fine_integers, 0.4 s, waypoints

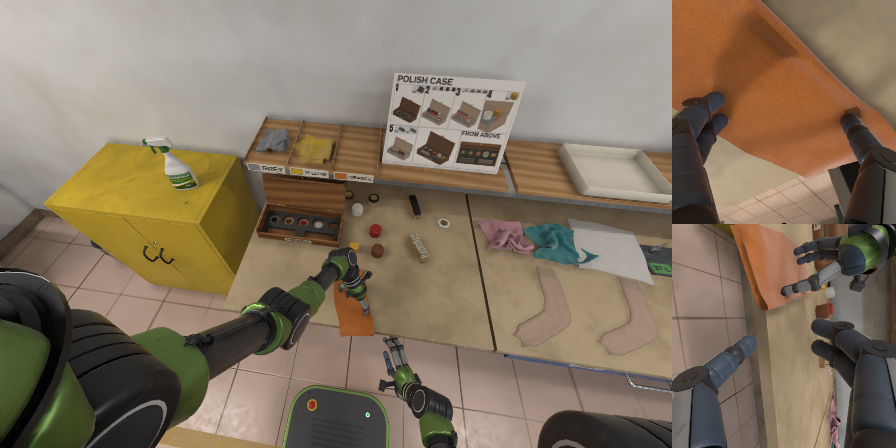R 321 -131 862, 83 39 -41, 44 0 90, 53, tips 0 -35 145, 12 34 147, -12 34 146. L 484 -2 816, 1 0 -100, -67 -74 0, 113, tips 0 66 146, 12 -64 147, -12 -64 147. Base. Camera 105 10 1811, 59 9 -80, 14 -99 0
32066,-13123,86244,14066,18032,13213,5256,0,-3529,14534,1152,3430,14670,-1151,3445,14642,48415,-245,81627,-29330,11245,-98,11284,0,6586,14587,1151,-6423,14654,-1151,-6395,14678,0,0,0

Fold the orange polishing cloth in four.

32076,-13119,86237,14065,18034,13212,5267,0,-3540,14517,1152,3441,14663,-1151,3456,14634,48036,-197,81562,-27953,14210,-28,11125,0,6447,14547,1152,-6398,14663,-1152,-6269,14634,-12,0,-2
